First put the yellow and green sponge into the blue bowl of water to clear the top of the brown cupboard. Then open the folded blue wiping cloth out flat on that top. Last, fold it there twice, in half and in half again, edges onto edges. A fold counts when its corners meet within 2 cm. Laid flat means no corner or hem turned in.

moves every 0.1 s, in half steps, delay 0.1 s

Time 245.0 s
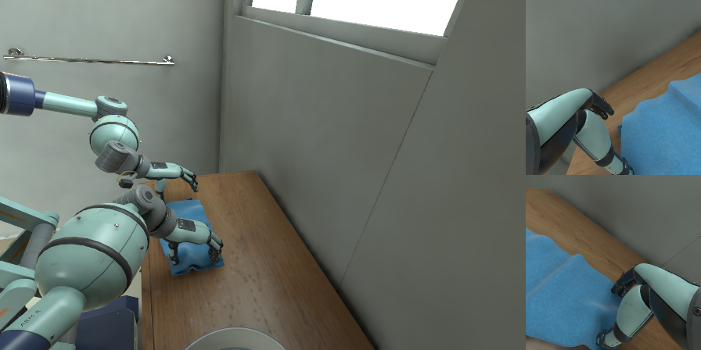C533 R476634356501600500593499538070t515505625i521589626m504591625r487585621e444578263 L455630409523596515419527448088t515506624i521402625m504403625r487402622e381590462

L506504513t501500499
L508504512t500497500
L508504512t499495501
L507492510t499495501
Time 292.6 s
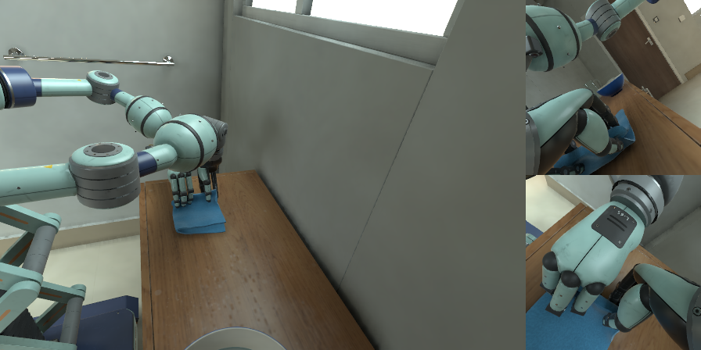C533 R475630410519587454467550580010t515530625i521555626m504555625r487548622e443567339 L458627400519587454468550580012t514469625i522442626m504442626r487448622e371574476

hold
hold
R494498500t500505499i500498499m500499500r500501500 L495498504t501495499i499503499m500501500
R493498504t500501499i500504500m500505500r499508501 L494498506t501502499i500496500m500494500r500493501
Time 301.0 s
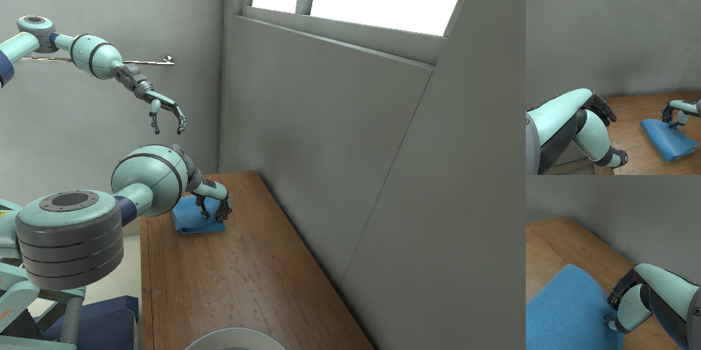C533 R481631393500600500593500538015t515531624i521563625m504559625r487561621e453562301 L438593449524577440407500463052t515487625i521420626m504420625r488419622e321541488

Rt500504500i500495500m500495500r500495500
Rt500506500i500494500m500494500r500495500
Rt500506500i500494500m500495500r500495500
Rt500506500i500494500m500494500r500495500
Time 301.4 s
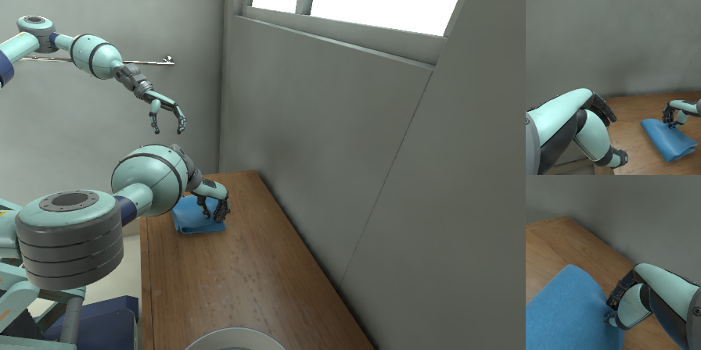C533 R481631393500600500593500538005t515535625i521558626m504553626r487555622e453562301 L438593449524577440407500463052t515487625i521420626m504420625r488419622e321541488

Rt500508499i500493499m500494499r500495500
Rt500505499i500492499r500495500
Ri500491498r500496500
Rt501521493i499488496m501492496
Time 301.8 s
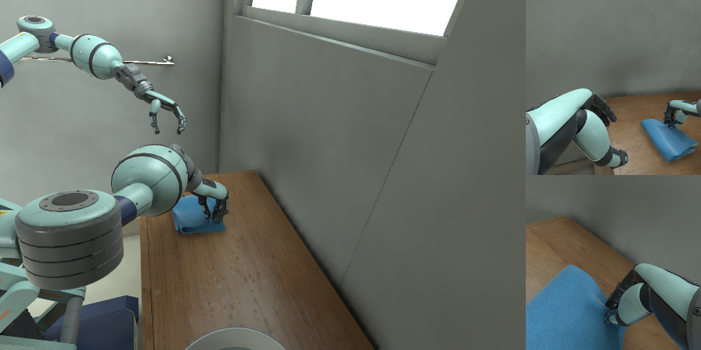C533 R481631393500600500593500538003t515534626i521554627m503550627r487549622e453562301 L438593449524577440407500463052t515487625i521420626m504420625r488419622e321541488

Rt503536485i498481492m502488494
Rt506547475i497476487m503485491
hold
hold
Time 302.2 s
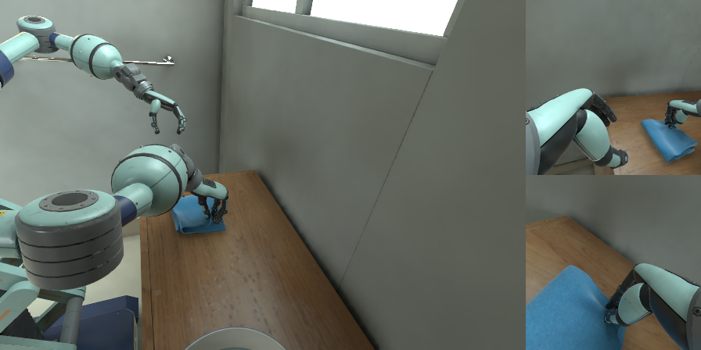C533 R481631393500600500593500538001t514536626i520552626m503551627r487548622e453562301 L438593449524577440407500463052t515487625i521420626m504420625r488419622e321541488

R497500499t506545476
hold
Rm504484491
hold
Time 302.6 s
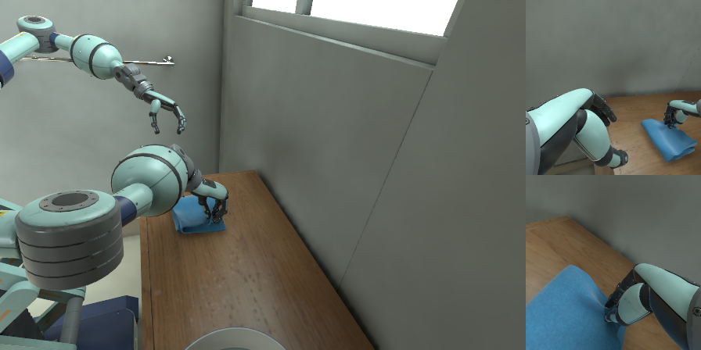C533 R481631393500600500593500538000t515536626i521553626m502551627r487548622e453562301 L438593449524577440407500463052t515487625i521420626m504420625r488419622e321541488

hold
hold
hold
hold
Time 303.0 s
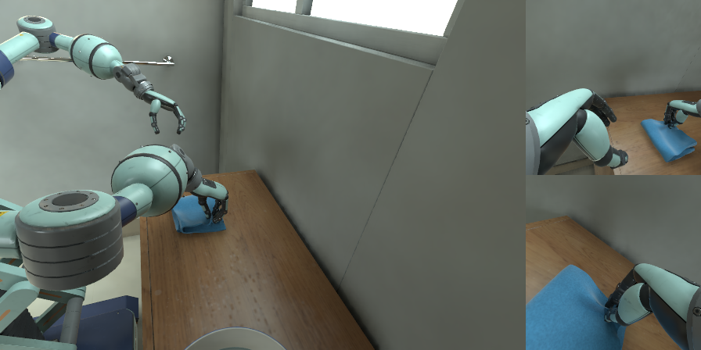C533 R481631393500600500593500538000t515536626i521552626m502551627r487548622e453562301 L438593449524577440407500463052t515487625i521420626m504420625r488419622e321541488

hold
hold
R495490497
R493474498
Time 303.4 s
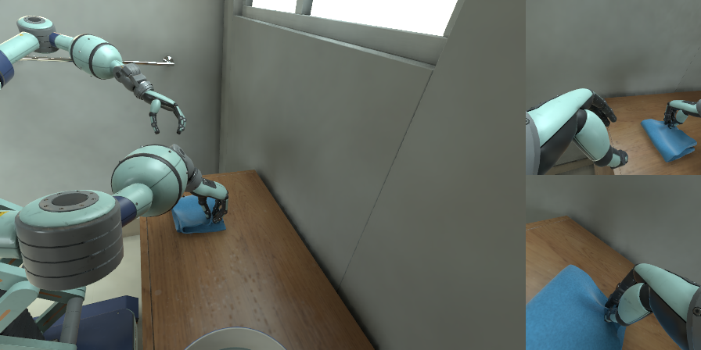C533 R481631392500600500593500538000t515536626i521553626m502551627r487548622e453562301 L438593449524577440407500463052t515487625i521420626m504420625r488419622e321541488

R491458497
R490446495
R490448495
R492456496
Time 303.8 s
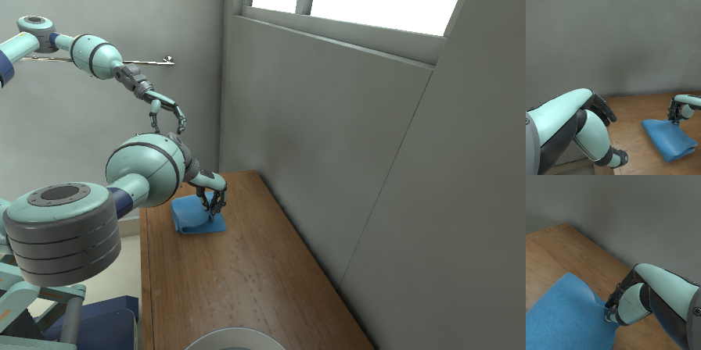C533 R480622392500600500593500538000t515536626i521552626m502551627r487548622e453559300 L438593449524577440407500463052t515487625i521420626m504420625r488419622e321541488

R495472497
L496500499
hold
hold
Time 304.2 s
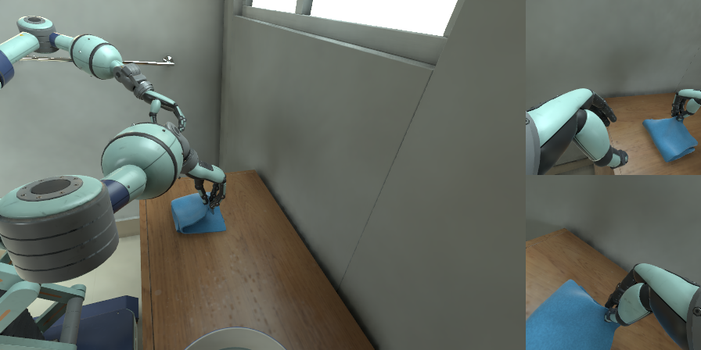C533 R479618392500600500593500538000t515536626i521552626m502551627r487548622e453556299 L438593449524577440407500463052t515487625i521420626m504420625r488419622e321542488

hold
hold
hold
hold
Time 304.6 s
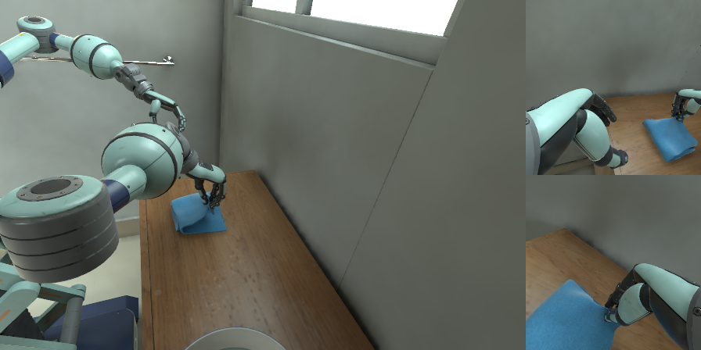C533 R479618392500600500593500538000t515536626i521552626m502551627r487548622e453556299 L438593449524577440407500463052t515487625i521420626m504420625r488419622e321542488

hold
hold
hold
hold
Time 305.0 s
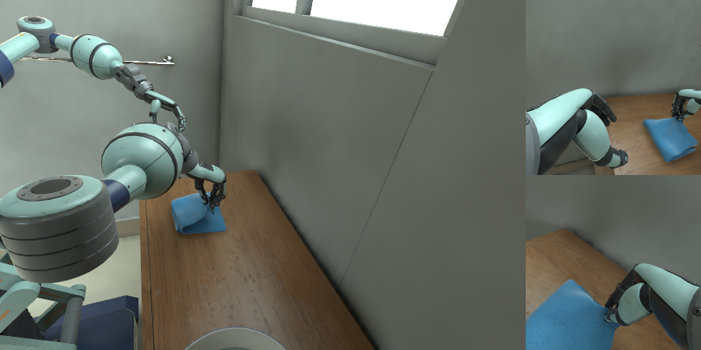C533 R479618392500600500593500538000t515536626i521552626m502551627r487548622e453556299 L438593449524577440407500463052t515487625i521420626m504420625r488419622e321542488

hold
hold
hold
hold
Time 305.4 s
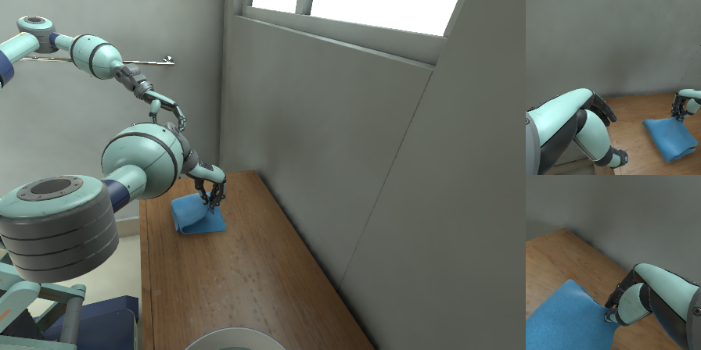C533 R479618392500600500593500538000t515536626i521552626m502551628r487548622e453556299 L438593449524577440407500463052t515487625i521420626m504420625r488419622e321542488

hold
hold
hold
hold
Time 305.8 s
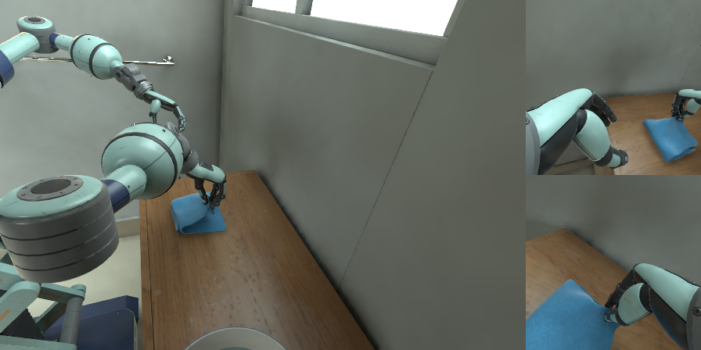C533 R479618392500600500593500538000t515536626i521552626m502551628r487548622e453556299 L438593449524577440407500463052t515487625i521420626m504420625r488419622e321542488

hold
hold
hold
hold
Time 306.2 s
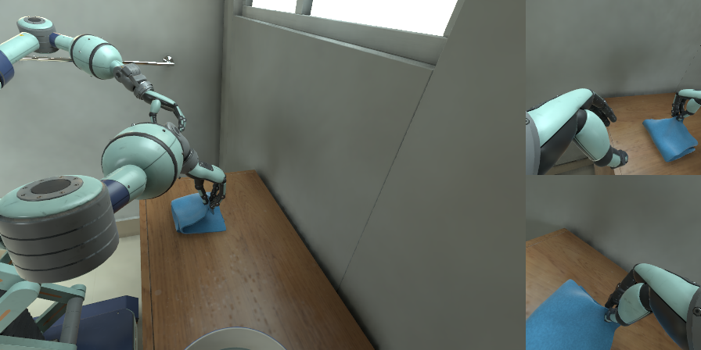C533 R479618392500600500593500538000t515536626i521552626m502551628r487548622e453556299 L438593449524577440407500463052t515487625i521420626m504420625r488419622e321542488

hold
hold
hold
hold
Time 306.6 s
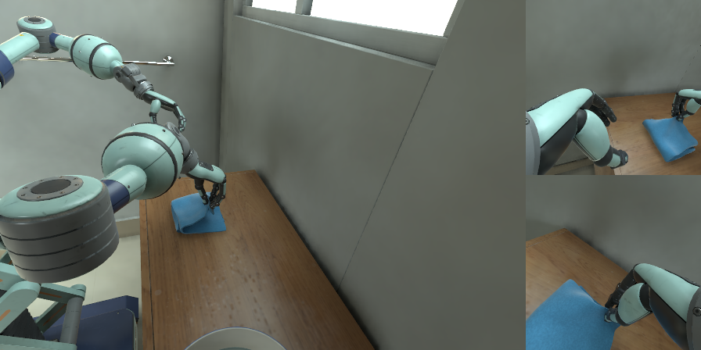C533 R479618392500600500593500538000t515536626i521552626m502551628r487548622e453556299 L438593449524577440407500463052t515487625i521420626m504420625r488419622e321542488

hold
hold
hold
hold
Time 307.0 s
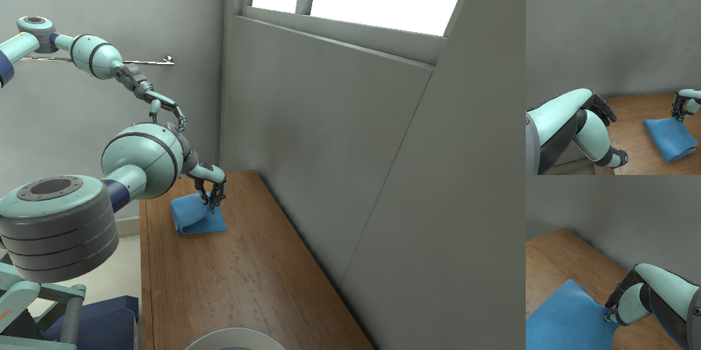C533 R479618392500600500593500538000t515536626i521552626m502551628r487548622e453556299 L438593449524577440407500463052t515487625i521420626m504420625r488419622e321542488

hold
hold
hold
hold
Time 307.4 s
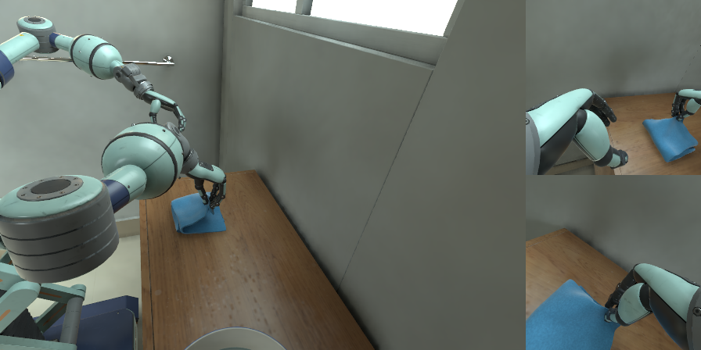C533 R479618392500600500593500538000t515536626i521552626m502551628r487548622e453556299 L438593449524577440407500463052t515487625i521420626m504420625r488419622e321542488

hold
hold
hold
R496474493
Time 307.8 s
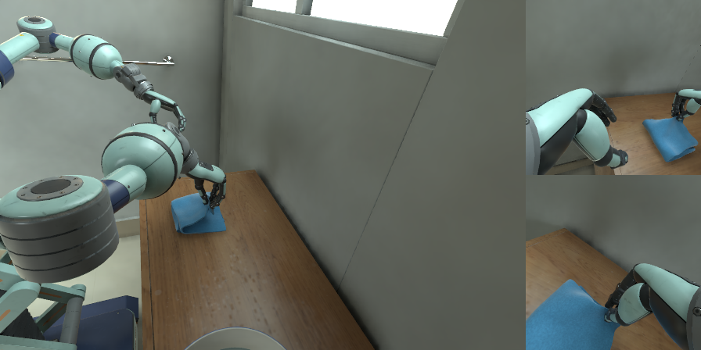C533 R479618392500600500593500538000t515536626i521552626m502551628r487548622e453556299 L438593449524577440407500463052t515487625i521420626m504420625r488419622e321542488

R493452485e498480494
R491432480e496468489
R488426476e495470485
R488420476e494468487
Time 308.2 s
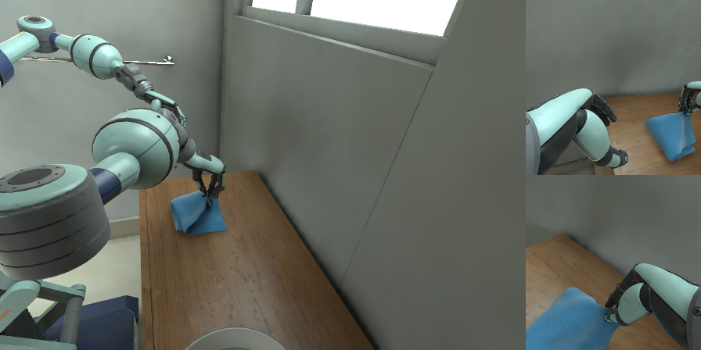C533 R478607389500600500593500538000t515536626i521553626m502551628r487548622e452551296 L438593449524577440407500463052t515487625i521420626m504420625r488419622e321541488

R485420480e493468492
R484416482e492466494
R481414485
R481410485
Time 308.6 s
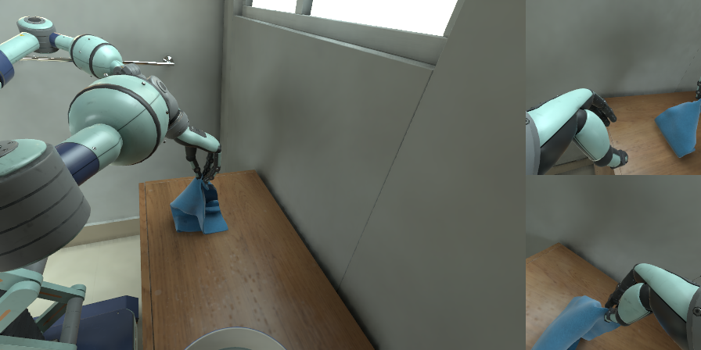C533 R476591385500600500593499538000t515536626i521552626m502551628r487548622e450542291 L438593449524577440407500463052t515487625i521420626m504420625r488419622e321542488

R481410485
R479412486
R479416488e489466506
R482432491e490472507
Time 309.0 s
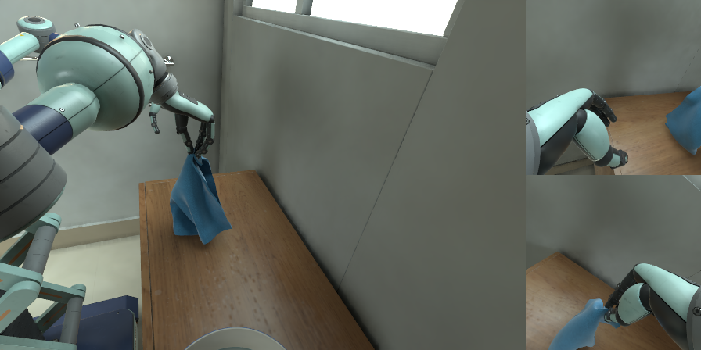C533 R472572382501600500593499538000t515537626i521552626m502551628r487548622e447534289 L438593449524577440407500463052t515487625i521420626m504420625r488419622e321542488

R487450492
R492474494
R497488497501500502500
R497498499 L497498497
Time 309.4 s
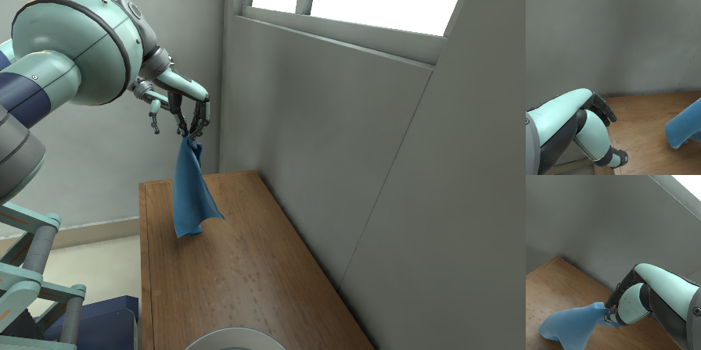C533 R471563381500600500593500538000t515537626i521553626m502551628r487548622e445529288 L437593449524577440407500463052t515487625i521420626m504420625r488419622e321542488

hold
hold
hold
hold
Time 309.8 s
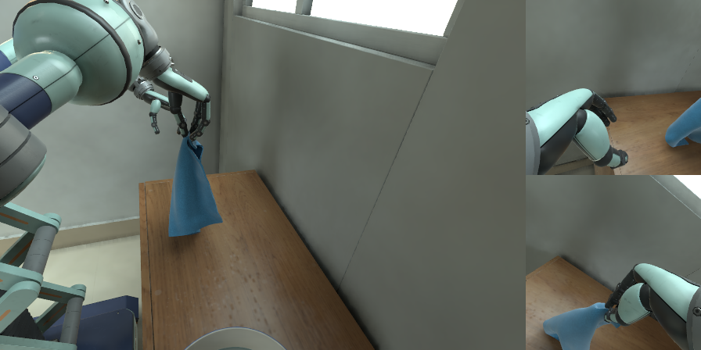C533 R471563381500600500593500538000t515537626i521552626m502551628r487548622e445529288 L438593449524577440407500463052t515487625i521420626m504420625r488419622e321542488

hold
hold
hold
hold
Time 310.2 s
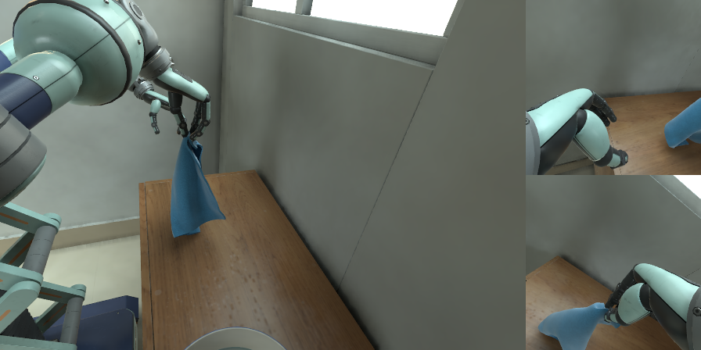C533 R471563381500600500593500538000t515536626i521552626m502551628r487548622e445529288 L438593449524577440407500463052t515487625i521420626m504420625r488419622e321542488

hold
hold
hold
hold
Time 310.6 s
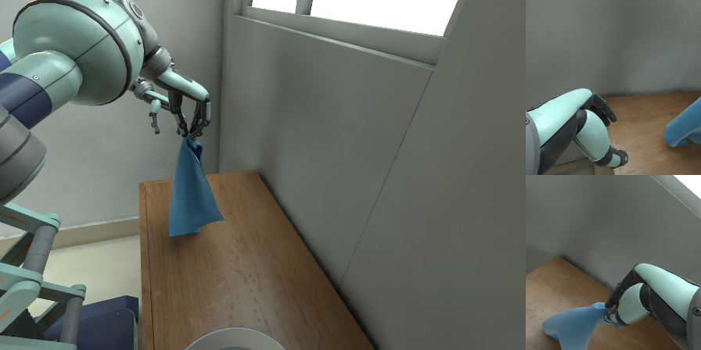C533 R471563381500600500593500538000t515537626i521553626m502551628r487548622e445529288 L438593449524577440407500463052t515487625i521420626m504420625r488419622e321542488

hold
hold
hold
hold
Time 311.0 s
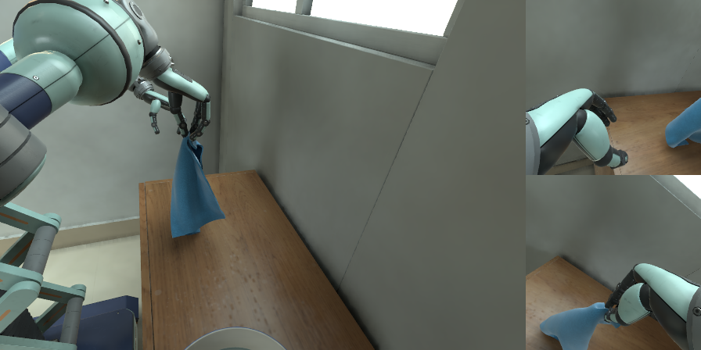C533 R471563381500600500593500538000t515537626i521553626m502551628r487548622e445529288 L438593449524577440407500463052t515487625i521420626m504420625r488419622e321542488

hold
hold
hold
hold
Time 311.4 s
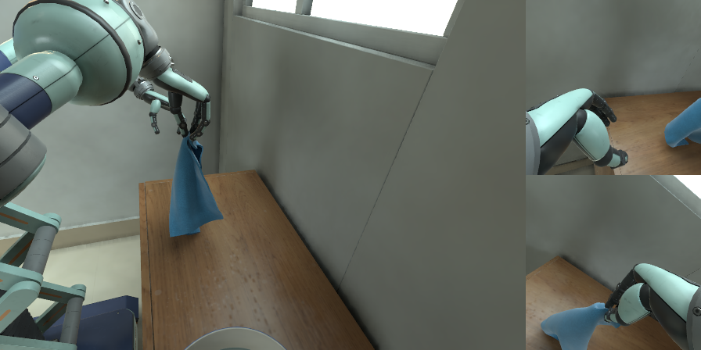C533 R471563381500600500593500538000t515537626i521553626m502551628r487548622e445529288 L438593449524577440407500463052t515487625i521420626m504420625r488419622e321542488

hold
hold
hold
hold
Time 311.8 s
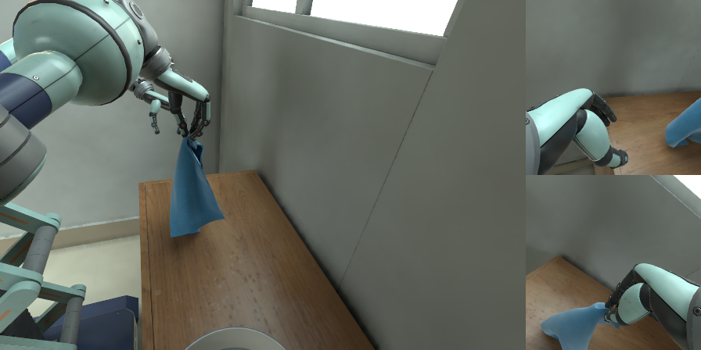C533 R471563381500600500593500538000t515537626i521553626m502551628r487548622e445529288 L438593449524577440407500463052t515487625i521420626m504420625r488419622e321542488

hold
hold
hold
hold
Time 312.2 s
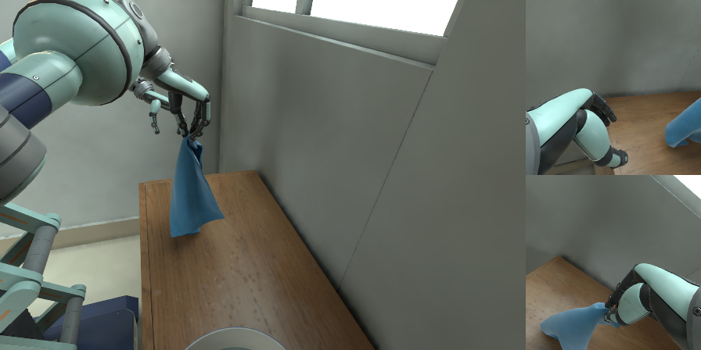C533 R471563381500600500593500538000t515537626i521553626m502551628r487548622e445529288 L438593449524577440407500463052t515487625i521420626m504420625r488419622e321542488

hold
hold
hold
hold
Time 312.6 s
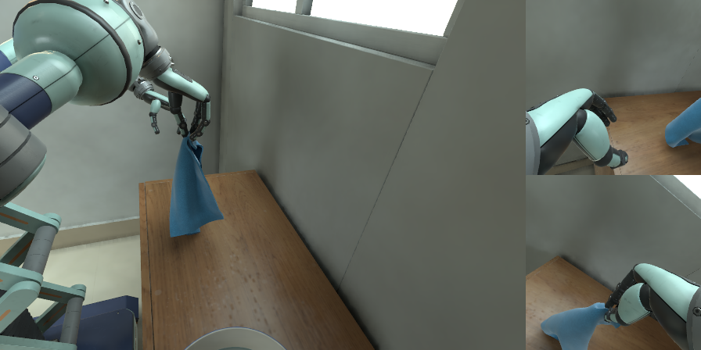C533 R471563381500600500593500538000t515537626i521553626m502551628r487548622e445529288 L438593449524577440407500463052t515487625i521420626m504420625r488419622e321542488

hold
hold
hold
hold
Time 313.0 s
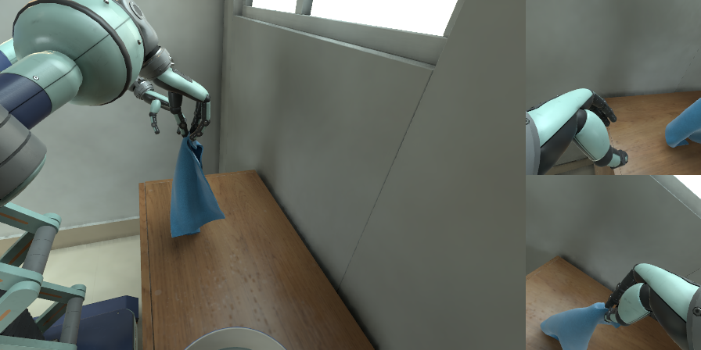C533 R471563381500600500593500538000t515537626i521553626m502551628r487548622e445529288 L438593449524577440407500463052t515487625i521420626m504420625r488419622e321542488

hold
hold
hold
hold
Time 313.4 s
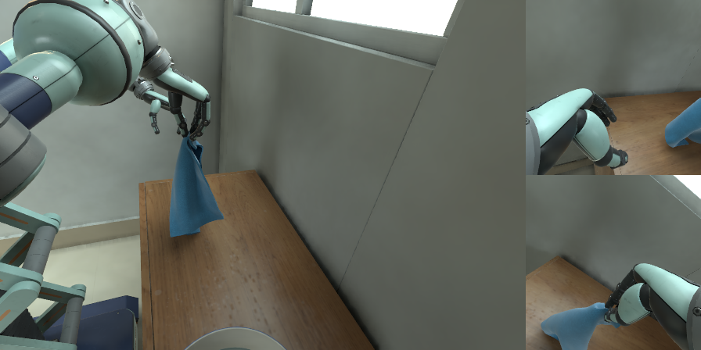C533 R471563381500600500593500538000t515537626i521553626m502551628r487548622e445529288 L438593449524577440407500463052t515487625i521420626m504420625r488419622e321542488

hold
hold
hold
hold
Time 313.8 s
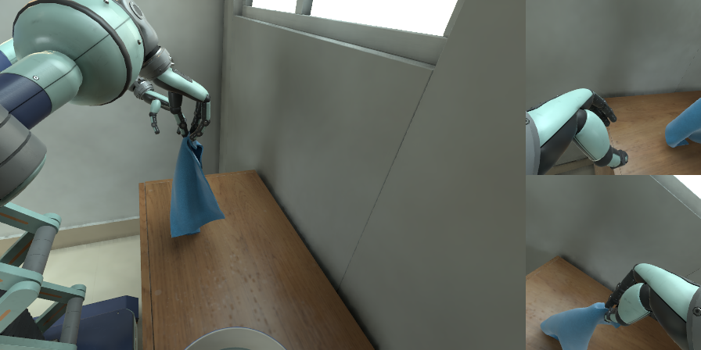C533 R471563381500600500593500538000t515537626i521553626m502551628r487548622e445529288 L438593449524577440407500463052t515487625i521420626m504420625r488419622e321542488

hold
hold
hold
hold
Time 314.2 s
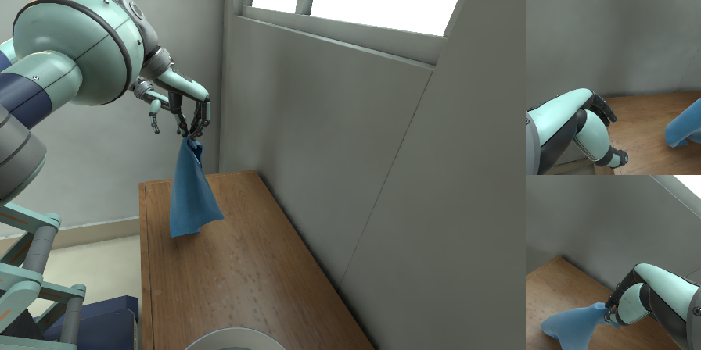C533 R471563381500600500593500538000t515537626i521553626m502551628r487548622e445529288 L438593449524577440407500463052t515487625i521420626m504420625r488419622e321542488

R496484499500492500500
R496468499500482500500
R495452497500472500500
R495444497500466500500
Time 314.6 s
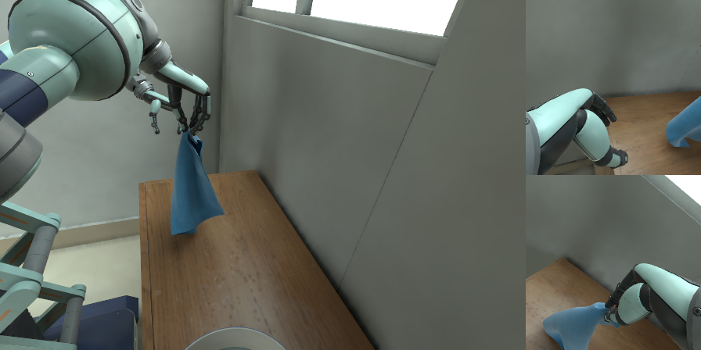C533 R471559381500600500589500546000t515537626i521553626m502551628r487548622e445528288 L438593449524577440407500463052t515487625i521420626m504420625r488419622e321542488

R495448497500464500500
R495460497500462500500
R495476497502462499500
R495488497502462499500e509518501
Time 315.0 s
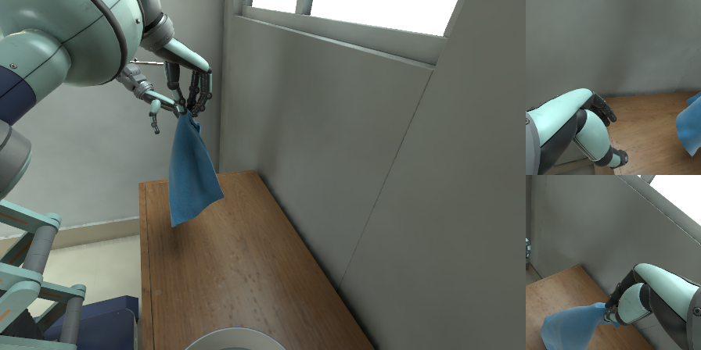C533 R470550381500600500573500568000t516537626i521553626m502551628r487548622e444528286 L438593449524577440407500463052t515487625i521420626m504420625r488419622e321542488

R495496497500462500500
R496496499500462500500
R496498499500462500500
R495498497500462500500
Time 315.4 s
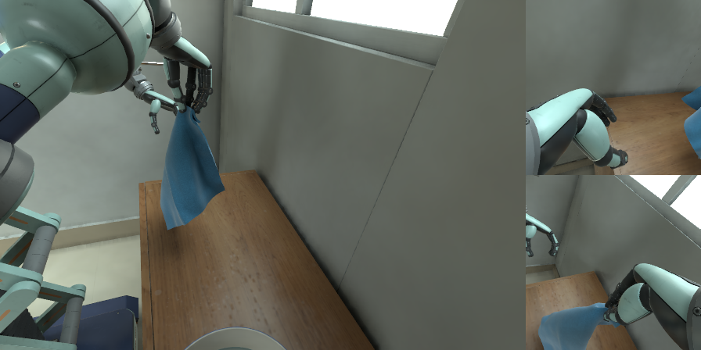C533 R470549380500600500552500585000t517537626i521553626m502551627r487548622e445531283 L438593449524577440407500463052t515487625i521420626m504420625r488419622e321542488

R495500497500462500500
R495500497500462500500
R494502500501462502500
R494500500501462502500
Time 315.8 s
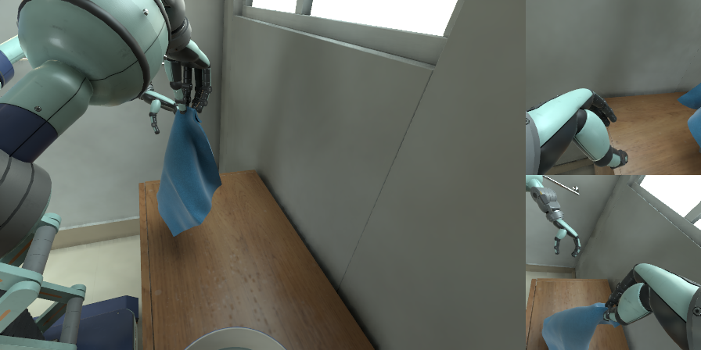C533 R469549380500600500526500597000t517537626i521553626m502551627r487548622e447535284 L438593449524577440407500463052t515487625i521420626m504420625r488419622e321542488

R495502497500462500500e509514527
R495502497500462500500
R495502497500462500500
R496506499500462500500
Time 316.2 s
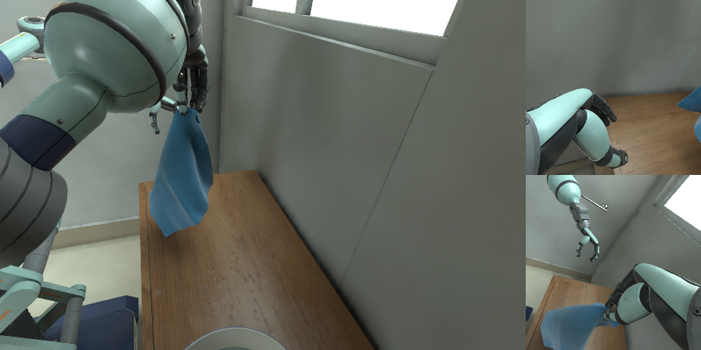C533 R469550380500600500499500600000t518538626i521554626m503550627r487548622e448538286 L438593449524577440407500463052t515487625i521420626m504420625r488419622e321542488

R496512499500462500500r501494497
R493520498500462500500
R493522498500464500500
R495522497500466500500
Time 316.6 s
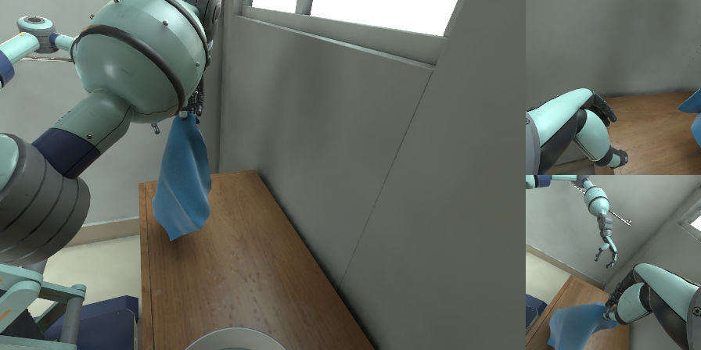C533 R469553380500600500471500596000t519538626i521554627m503550627r488542619e450542291 L438593449524577440407500463052t515487625i521420626m504420625r488419622e321542488

R495516497500474500500
R495512497500482500500
R496504499499490498500
hold
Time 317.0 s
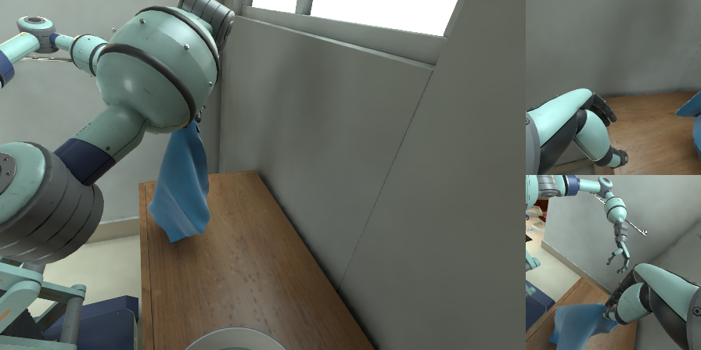C533 R468557380500600500455499589000t519538626i521554627m503549627r488542619e451545294 L438593449524577440407500463052t515487625i521420626m504420625r488419622e321542488

hold
hold
hold
hold
